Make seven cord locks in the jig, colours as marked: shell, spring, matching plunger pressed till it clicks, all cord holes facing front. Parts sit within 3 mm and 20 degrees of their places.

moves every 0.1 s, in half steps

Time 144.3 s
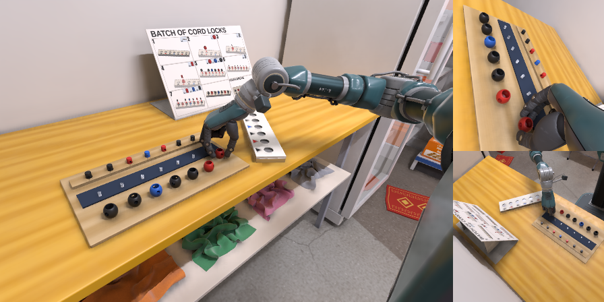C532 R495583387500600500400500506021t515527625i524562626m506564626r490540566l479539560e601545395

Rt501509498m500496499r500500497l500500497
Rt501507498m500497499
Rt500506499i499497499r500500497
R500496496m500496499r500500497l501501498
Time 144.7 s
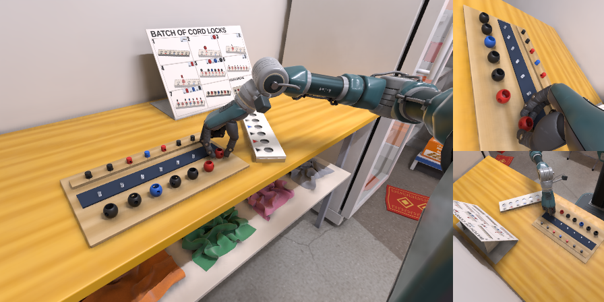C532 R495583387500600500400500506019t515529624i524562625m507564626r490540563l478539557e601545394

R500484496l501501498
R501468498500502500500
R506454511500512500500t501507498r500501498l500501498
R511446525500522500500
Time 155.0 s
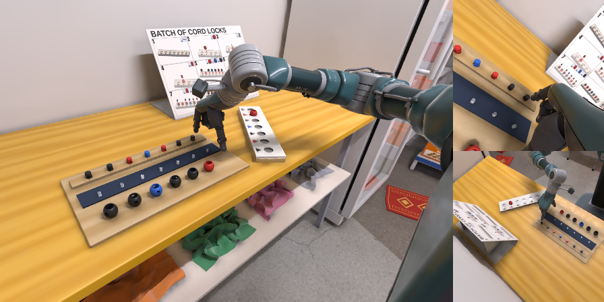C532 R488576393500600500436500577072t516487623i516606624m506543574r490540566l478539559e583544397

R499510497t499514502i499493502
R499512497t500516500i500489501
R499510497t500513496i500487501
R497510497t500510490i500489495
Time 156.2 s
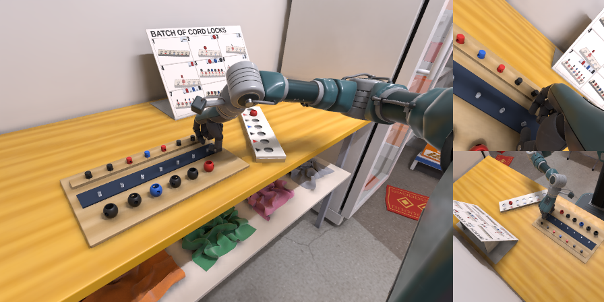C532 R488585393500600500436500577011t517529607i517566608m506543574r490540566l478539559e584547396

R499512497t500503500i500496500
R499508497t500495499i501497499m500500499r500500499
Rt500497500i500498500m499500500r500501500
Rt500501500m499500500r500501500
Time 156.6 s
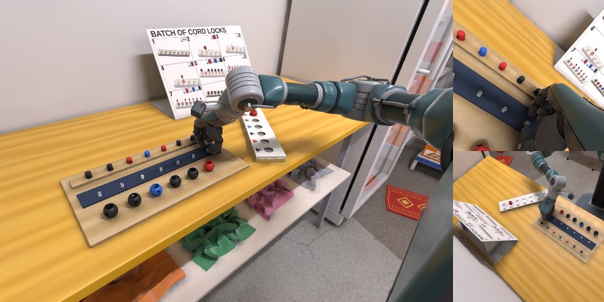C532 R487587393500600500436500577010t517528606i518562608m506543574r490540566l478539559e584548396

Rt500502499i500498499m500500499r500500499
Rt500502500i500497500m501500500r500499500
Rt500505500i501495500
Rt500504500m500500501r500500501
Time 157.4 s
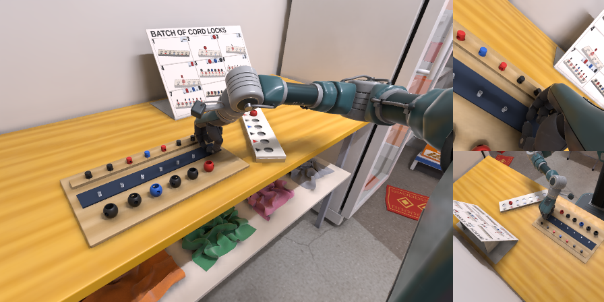C532 R487587393500600500436500577000t517535607i519554608m506543574r490540566l478539559e584548396

Rt500503500
Rt500503500i500499500
Rt500500499i500498498m500500499r500500499
Rm500500498r500500497l501500498
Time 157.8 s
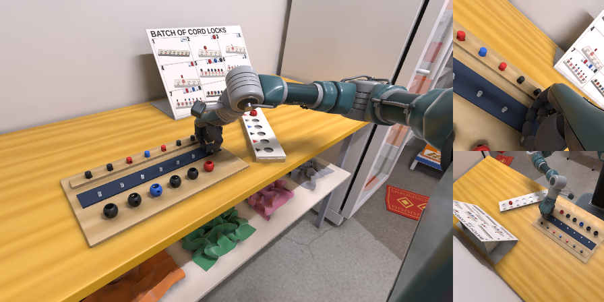C532 R487586393500600500436500577000t517537607i519553609m506543574r490540566l478539559e584548396

Ri501497498m500500497
Rt501502499i501497499r500500497
R502496496m500500498r500501498l500501498
R501484498
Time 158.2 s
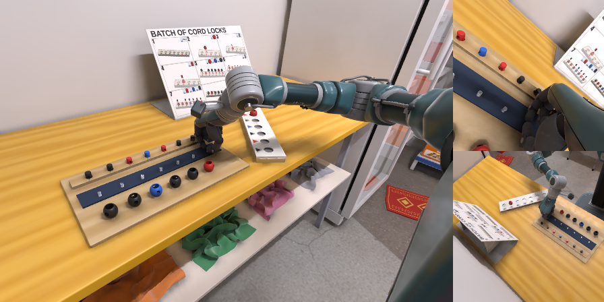C532 R487586393500600500436500577000t518535607i520552608m506543571r490540563l479539557e584548396

R500472500
R498478499
hold
hold
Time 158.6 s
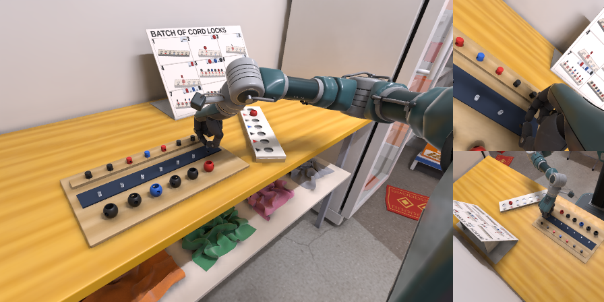C532 R487583393500600500436500577000t518535607i520552608m506543570r490541562l479540556e583547396

hold
R501484498
R504470502500504500500
R512458516500514500500
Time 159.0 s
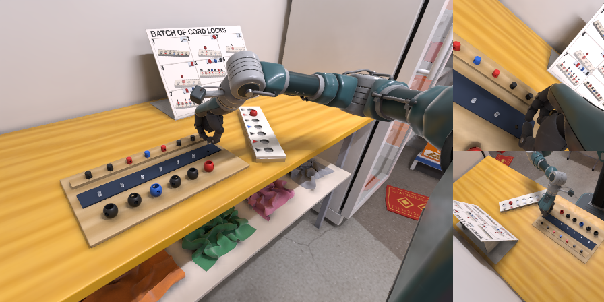C532 R488579394500600500438500578000t518535607i520552608m506543570r490541562l479540556e583545396

R523456532500526500500
R530464541500532500500
R531476544500536500500
R532484547500536500500
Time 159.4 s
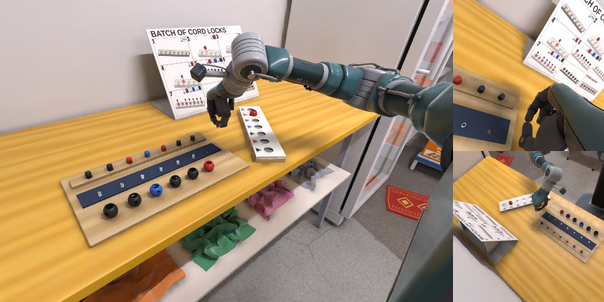C532 R494572404499600499459500591000t518535607i520552608m506543570r490541562l479540556e585542397

R535490550501536498500
R536494553503536499500
R534498552502536501500
R534500552500536500500
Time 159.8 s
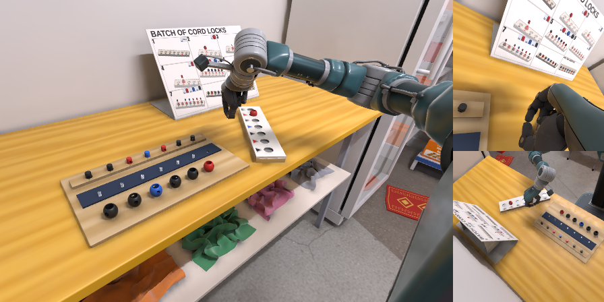C532 R502571416499600500485500599000t518535607i520552608m506543570r490541562l479540556e587540397

R534500552501536498500
R534498552501536498500
R532496551500536500500
R532496551500536500500e499488502
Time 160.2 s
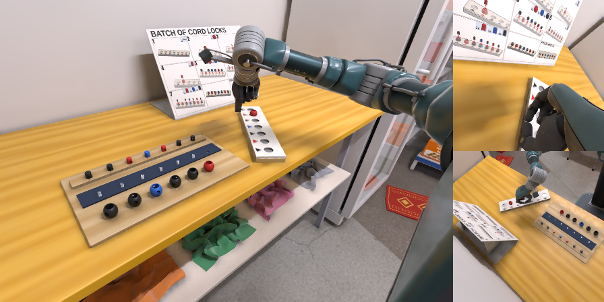C532 R509571428499600499513501599000t518535607i520552608m506543570r490541562l479540556e588540397

R530498550502536501500e501480503
R533498549503536499500e499484502
R533496549501536498500e495482502
R531498549500536500500e490484502
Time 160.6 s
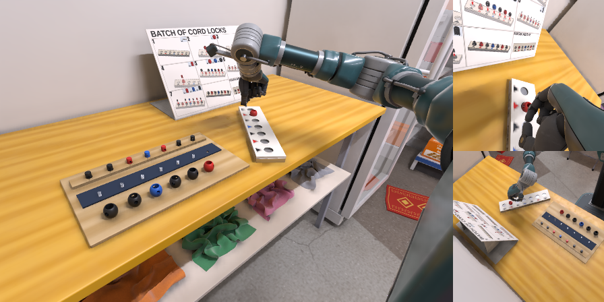C532 R516571439500600500539500592000t518535607i520552608m506543570r490541562l479540556e588536398

R531502549500536500500e493482501
R533512549500532500500e490484502
R534520548503526499500e496496500
R524526530503516499500e498508499
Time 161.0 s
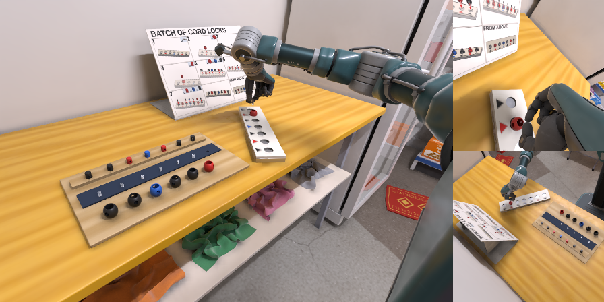C532 R524574450500600500559500581000t518536607i520552608m506543570r490541562l479540556e586533398

R512526512e500510500
R504516502500502500500
R501504498
hold
hold
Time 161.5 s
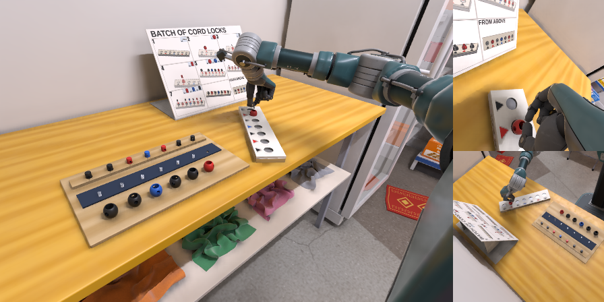C532 R524577451500600500560500580000t518535607i520552608m506543570r490541562l479540556e586534398

hold
R499506497
R497514497
R499514497
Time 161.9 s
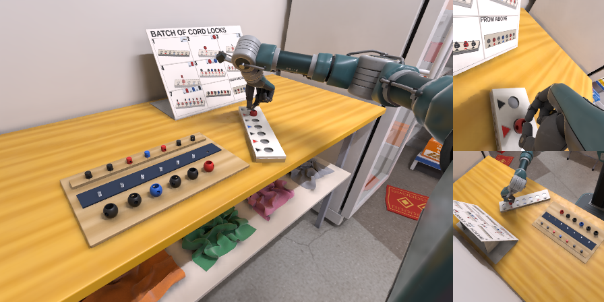C532 R524580451500600500560500580000t518536607i520552608m506543570r490541562l479540556e586535398

R499510497
hold
R499502497
hold
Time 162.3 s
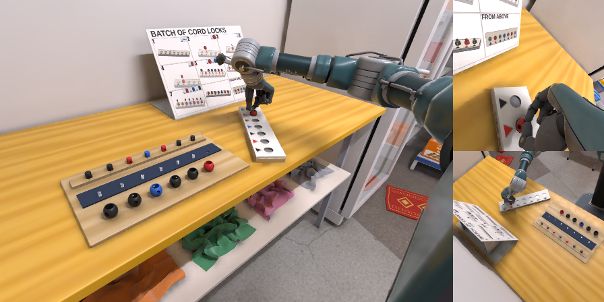C532 R524581451500600500560500580000t518535607i520552608m506543570r490541562l479540556e586535398

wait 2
Rt500501499i500499499
Rt501500500i500499500
Rt500499500i500501500
Rt500498500i500502500
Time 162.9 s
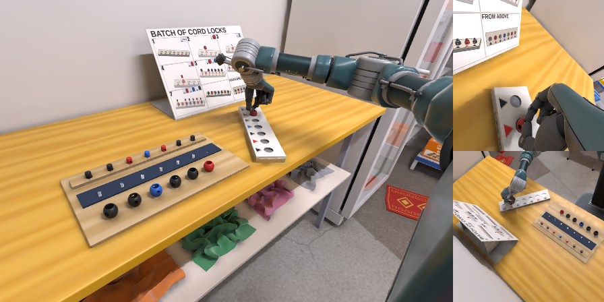C532 R524581451500600500560500580000t518535607i520552608m506543570r490541562l479540556e586535398

Rt500497500i500503500
Rt500493500i499511500m500500502r500500502l500500501
Rt499490500i498513499m500500503l500500502
Rt499493500
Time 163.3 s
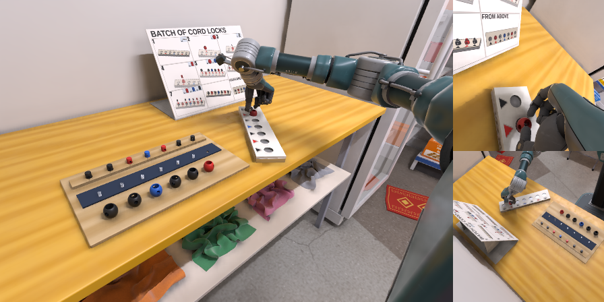C532 R524581451500600500560500580012t518527607i518563608m506543572r490541564l478540557e586535398

Rt499498500m500500502r500500502
Rt500502500l500500501
R502492496
R502482496r500499501l500499501
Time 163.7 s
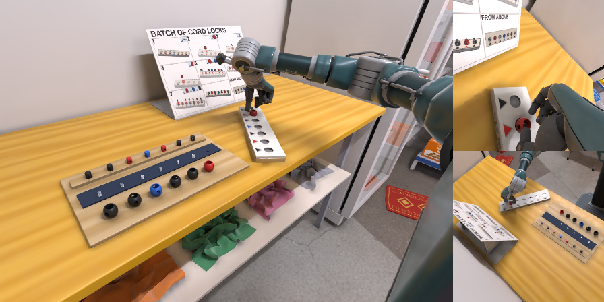C532 R524580451500600500560500580013t517527607i518566607m506543574r490541565l478540559e586535398

R502468496
R501456498
R500458500
R499476497
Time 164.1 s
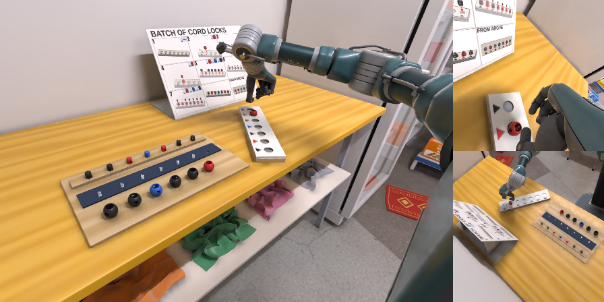C532 R524572451500600500560500580012t517527607i518566607m506543574r490540566l478539559e586532398

R499496497
R499512497
R499514497
R499506497
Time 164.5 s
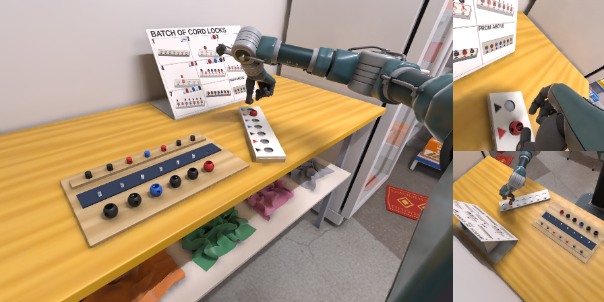C532 R524574451500600500560500580012t517527607i518566607m506543574r490540566l478539559e586533398

hold
hold
R502490496t499495500i499505500
R501482498
R500482496502502501500
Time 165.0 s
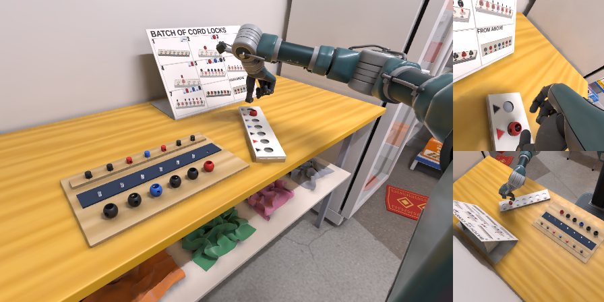C532 R524572451500600500560500580019t517523607i517571607m506543574r490540566l478539559e586532398

R499494493500506500500
R498514495500514500500
R499530497500520500500
R499532497500516500500
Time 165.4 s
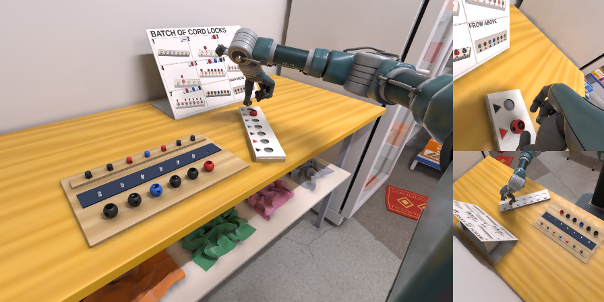C532 R524576451500600500568500573020t517523607i517571608m506543574r490540566l478539559e583533398

R499522497500508500500
R500510496
hold
R501498498
hold
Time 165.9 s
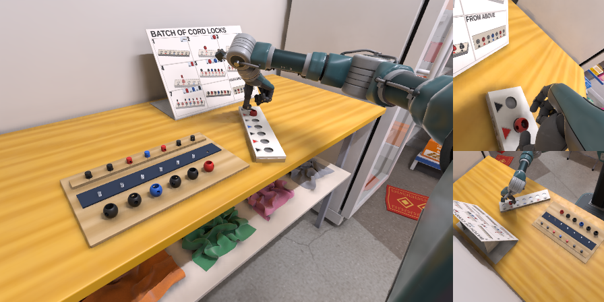C532 R524578451500600500570500572020t517523607i517571608m506543574r490540566l478539559e582535398

R501500498
R502508496
R504520495
R504526495
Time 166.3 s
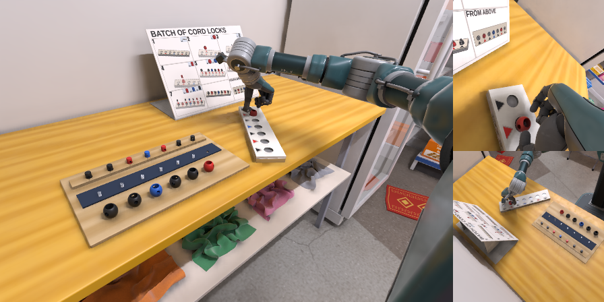C532 R524581450500600500570500572020t517523607i517571608m506543574r490540566l478539559e583536398

R502526496
R497520497
R496512498
hold
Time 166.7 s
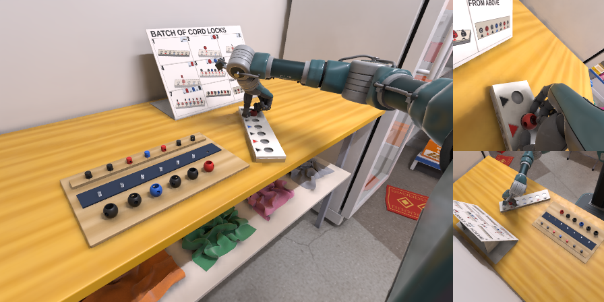C532 R524586450500600500570500572020t517523607i517571607m506543574r490540566l478539559e583537398

hold
hold
Rt501505500i501495500
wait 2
Ri500495501
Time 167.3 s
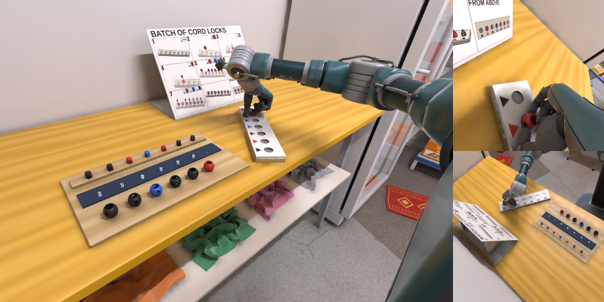C532 R524586450500600500570500572013t517527607i518567607m506543574r490540566l478539559e583537398

Rt500501500
Rt500502500i500495500
Rt499499499i500499499
Rt500502498i501497498m500500498r500500498l501500498
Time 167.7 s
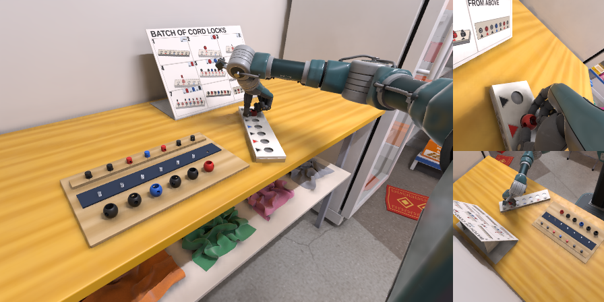C532 R524585451500600500570500572011t517527607i518564608m506543574r490540566l478539559e583537398

Rm500500497r500500497
Rt501504499i501496499m500500497l501501497
Rm500500497r500500497
R501490498i500495498m500500497r500500497l500500498
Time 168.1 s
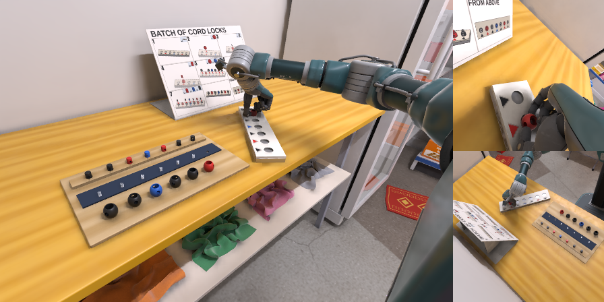C532 R524586450500600500570500572010t518528606i518564608m506543570r490540563l479540556e583537398

R501478498m500500497l500500498
R502472496504500506500m500500497r500500497l500500498
R502474496510500517500
R503480497512500527500t499502499m500501498l500501498
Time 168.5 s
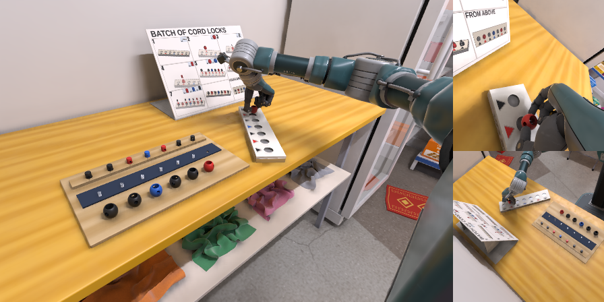C532 R524581451494600503570502572010t518529606i518564608m506543567r491540560l479540554e586536398

R503488497513500530500i501495498m500501498r499501498
R502492496514500532500
R500494496514500532500
R502492496514500532500r500502499
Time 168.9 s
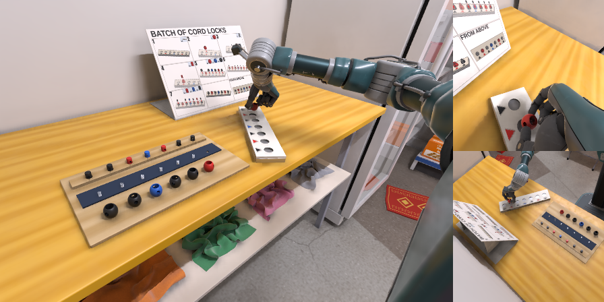C532 R523579451471595513568511572010t518529607i518564608m506544565r490541558l478541553e598537396

R503492497514500532500
R503494497514500532500
R502494495514500532500
R501492494514500532500
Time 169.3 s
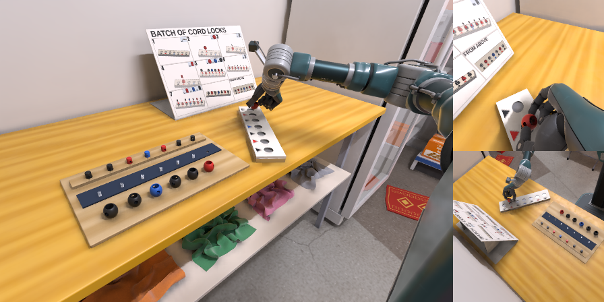C532 R523577451449583523564519574010t518529607i518564608m506544565r490542557l478541553e609538393

R502492496514500532500
R503492499516500533500
R503492497516500533500
R503492497514500532500
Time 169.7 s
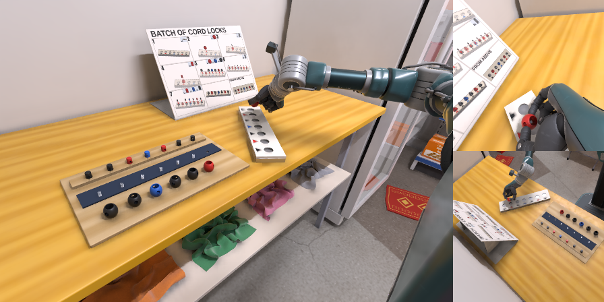C532 R523575451430565532559526577010t518529607i518564608m506544565r490542557l478541553e619538390

R502494496514500532500
R502494496514500532500
R502494496515500531500
R502494496514500528500
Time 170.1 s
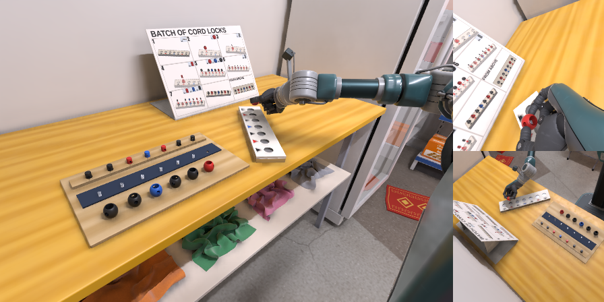C532 R522573451418542537552531580010t518529607i518564608m506544565r490542557l478541553e626538386

R502496496510500522500
R502496496507500514500
R500496496
hold
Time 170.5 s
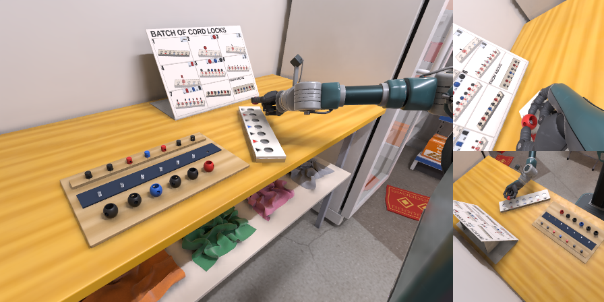C532 R522572451413531539548532581010t518529607i518564608m506544565r490542557l478541553e628538385

hold
hold
R500498500494502504500
R498498499486504507500
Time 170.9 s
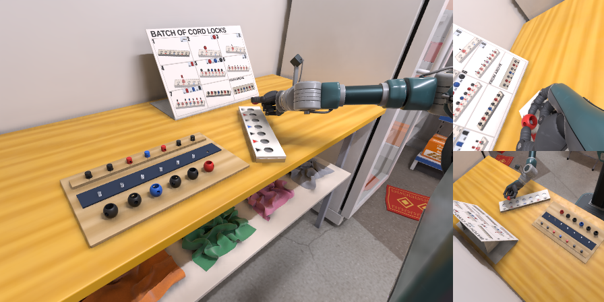C532 R522572451413531539549535580010t518529607i518564608m506544565r490542557l478541553e627538385

R496498498478508510500
R499498497473510512500
R500498496470510513500
R502496496470510513500
